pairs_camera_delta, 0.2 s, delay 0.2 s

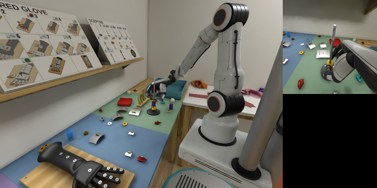R 87 49 964, -29 95 -5, -81 -22 55, 16, tips 24 40 155, 25 90 157, 9 64 89, -15 61 79, -32 59 72. Base. Camera 1281, 0 -93 -37

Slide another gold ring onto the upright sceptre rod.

position x=+0 y=+0 z=+1 grip=+66 thumb thumb_x=-4 thumb_y=-50 thumb_z=+22 index index_x=-3 index_y=+53 index_z=+20 middle middle_x=+0 middle_y=-1 middle_z=+14 ring ring_x=+1 ring_y=-5 ring_z=+8 little little_x=+1 little_y=-2 little_z=+5
